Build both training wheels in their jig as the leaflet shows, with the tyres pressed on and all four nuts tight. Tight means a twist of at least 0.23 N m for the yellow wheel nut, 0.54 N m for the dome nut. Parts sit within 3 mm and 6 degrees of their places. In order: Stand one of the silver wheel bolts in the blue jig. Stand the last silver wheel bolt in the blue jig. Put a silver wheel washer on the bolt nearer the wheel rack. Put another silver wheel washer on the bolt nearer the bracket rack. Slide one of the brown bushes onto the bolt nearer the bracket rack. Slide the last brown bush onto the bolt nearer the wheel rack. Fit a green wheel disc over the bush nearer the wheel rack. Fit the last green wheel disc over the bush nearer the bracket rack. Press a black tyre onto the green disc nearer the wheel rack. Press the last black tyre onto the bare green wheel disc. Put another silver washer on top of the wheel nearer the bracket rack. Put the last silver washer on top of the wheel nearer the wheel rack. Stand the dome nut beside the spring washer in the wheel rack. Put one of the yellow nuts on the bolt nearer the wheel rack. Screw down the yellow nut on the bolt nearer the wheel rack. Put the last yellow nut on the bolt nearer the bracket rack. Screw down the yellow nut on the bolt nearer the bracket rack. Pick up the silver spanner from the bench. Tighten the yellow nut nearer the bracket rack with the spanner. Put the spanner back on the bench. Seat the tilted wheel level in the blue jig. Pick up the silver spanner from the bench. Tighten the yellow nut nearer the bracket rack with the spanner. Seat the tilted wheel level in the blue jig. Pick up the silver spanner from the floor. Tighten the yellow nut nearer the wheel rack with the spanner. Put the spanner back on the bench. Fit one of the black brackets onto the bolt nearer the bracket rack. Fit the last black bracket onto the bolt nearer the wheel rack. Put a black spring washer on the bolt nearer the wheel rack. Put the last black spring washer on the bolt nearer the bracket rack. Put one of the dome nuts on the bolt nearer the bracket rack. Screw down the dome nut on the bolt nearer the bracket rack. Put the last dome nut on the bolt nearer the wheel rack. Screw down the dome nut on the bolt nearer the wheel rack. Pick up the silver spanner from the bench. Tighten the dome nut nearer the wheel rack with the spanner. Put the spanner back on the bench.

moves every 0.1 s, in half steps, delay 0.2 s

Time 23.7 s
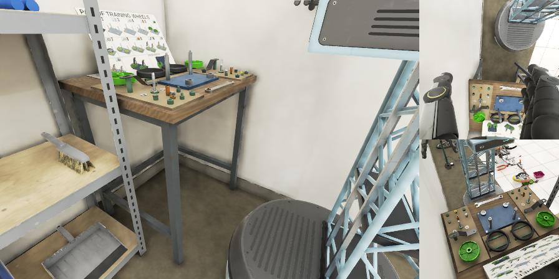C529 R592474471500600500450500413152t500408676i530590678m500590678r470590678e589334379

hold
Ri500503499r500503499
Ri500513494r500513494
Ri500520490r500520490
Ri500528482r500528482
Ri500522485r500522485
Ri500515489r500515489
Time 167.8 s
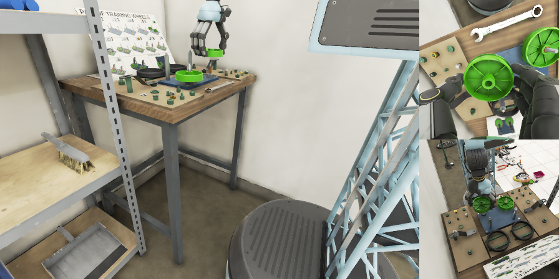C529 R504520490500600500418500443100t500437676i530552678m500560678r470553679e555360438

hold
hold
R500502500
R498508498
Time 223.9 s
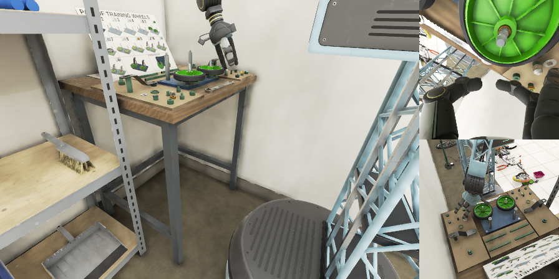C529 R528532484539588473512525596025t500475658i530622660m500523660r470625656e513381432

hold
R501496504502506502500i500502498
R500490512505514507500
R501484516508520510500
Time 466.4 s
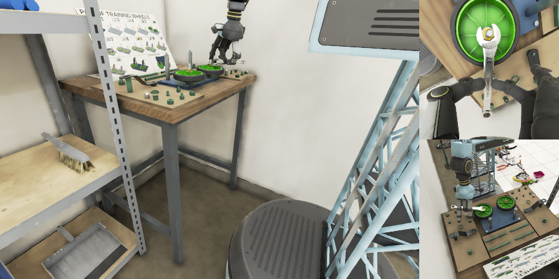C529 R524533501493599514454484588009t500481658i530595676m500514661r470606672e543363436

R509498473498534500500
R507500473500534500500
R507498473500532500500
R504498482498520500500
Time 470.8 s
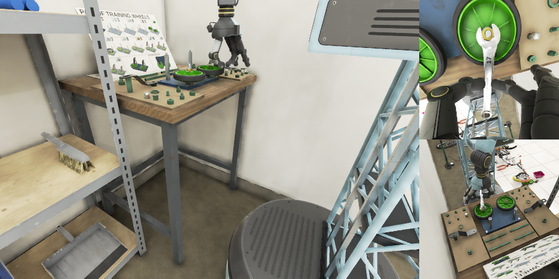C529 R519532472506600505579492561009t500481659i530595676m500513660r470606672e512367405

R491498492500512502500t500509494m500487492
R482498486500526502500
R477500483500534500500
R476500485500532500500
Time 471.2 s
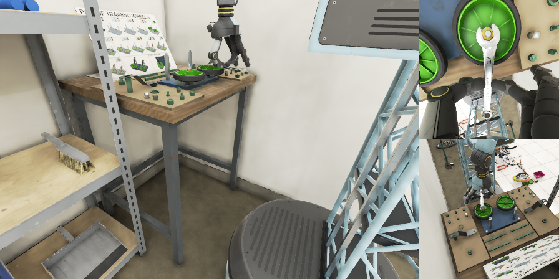C529 R518532471506600504582493557009t500481659i530595676m500513660r470606672e510367403

R484498491500522500500
hold
hold
hold
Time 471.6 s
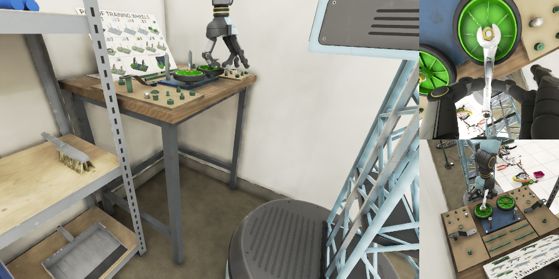C529 R515532469507600503591492540009t500481659i530595676m500513660r470606672e506370399

R489498494502512500500
R480498490502526500500
R472500488500534500500
R475500491500532500500
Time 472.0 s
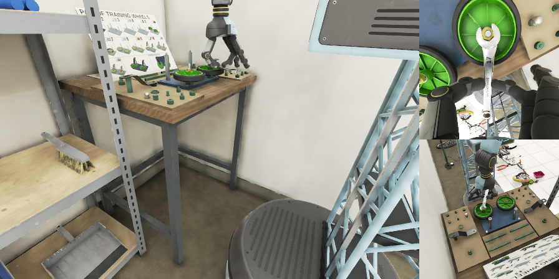C529 R514532468507600503593492535009t500481659i530595676m500514660r470606672e504370397

R483500494500522500500
hold
R498498500
hold
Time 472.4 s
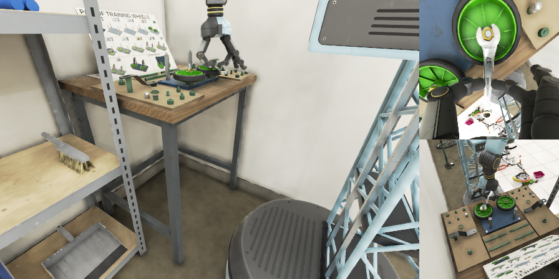C529 R510533467508600501598492517009t500481659i530595676m500514660r470606672e500373394

hold
R488498498500514500500
R478498498500526500500e478518477
R472498498502534500500t500510493m500487493
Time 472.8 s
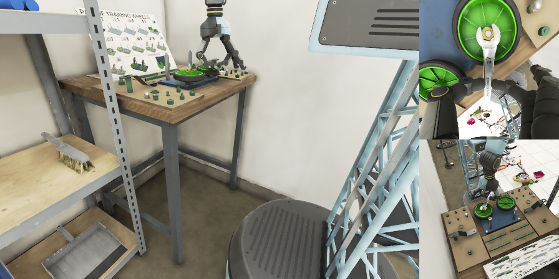C529 R509532466508600501599492514010t500481659i530595676m500514660r470606672e500374393

R474498499502532500500
R482498500500522502500
hold
hold
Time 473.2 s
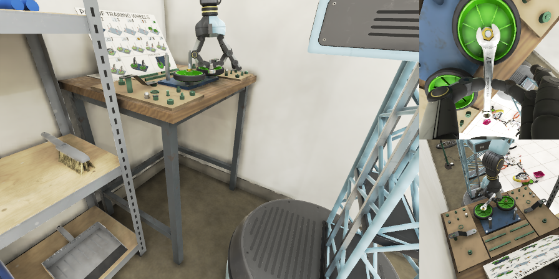C529 R504532466508600499599492494010t500481659i530595676m500514661r470606672e495378389

hold
R490498500502514500500
R477498502502526500500
R471500504500534500500
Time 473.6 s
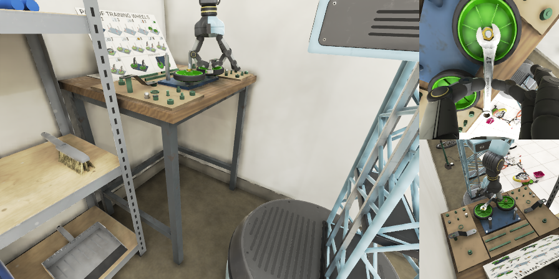C529 R504532466507600499599493490010t500481659i530595676m500514660r470606672e495378389

R473500505500532500500
R481500502500522500500
R492498500
hold
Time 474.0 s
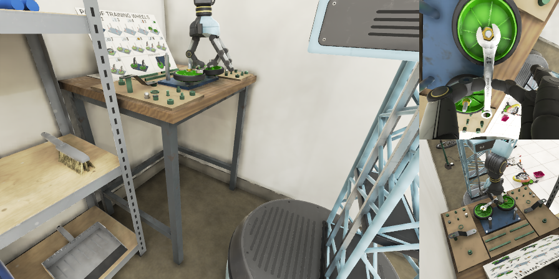C529 R499533467508600497595492470010t500481659i530595676m500514661r470606672e491382387

hold
R502498498503496505500
R505498497503492507500
R506498493
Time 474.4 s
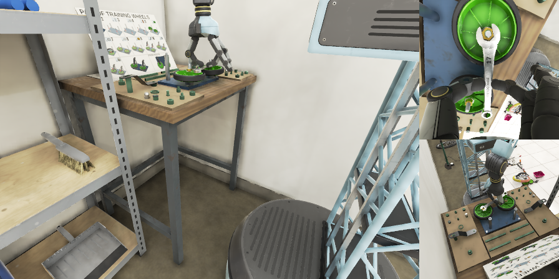C529 R499533467507600498595493470010t500481659i530595676m500514661r470606672e492381387

R502498488
R500500482
R498498479
R498498477500500502500
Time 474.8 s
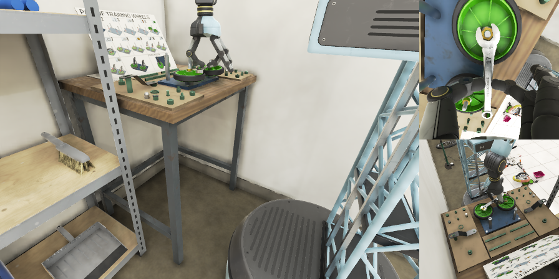C529 R499533465505600498596495472010t500481659i530595676m500514661r470606672e494379387

R498498477m500488494
R500498478
R498498479
R499498485
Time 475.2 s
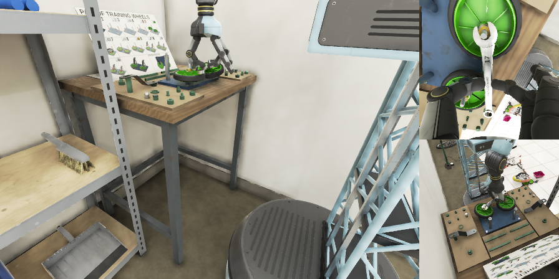C529 R499533462504600498596496472010t500481659i530595676m500514661r470606672e494378386

hold
hold
hold
R499500504
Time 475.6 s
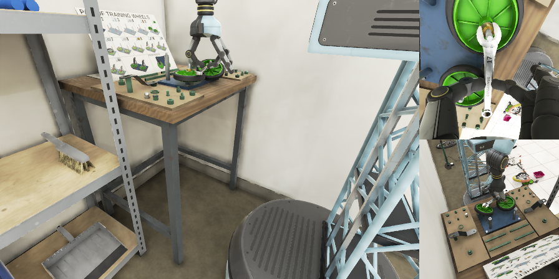C529 R499532460504600498596496472009t500481658i530595676m500514661r470606672e495377384

R500500508e494506499
R500500510
R500498510
R500498510
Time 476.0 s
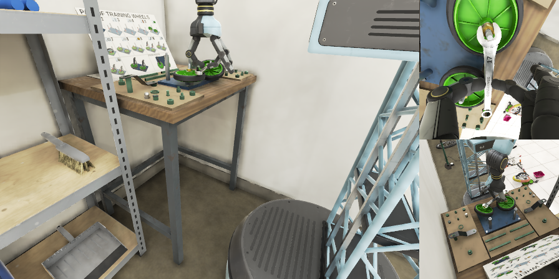C529 R499533461504600498596496472009t500481658i530595676m500514661r470606672e494378384

R500498510
R500500510
R500498510
R502498511
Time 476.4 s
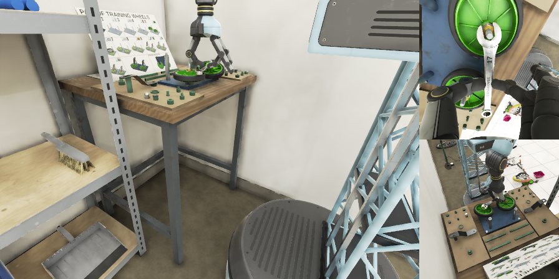C529 R499533463504600498596496472009t500481658i530595676m500514661r470606672e494379386

R502498511
R500500510
R500502510
hold
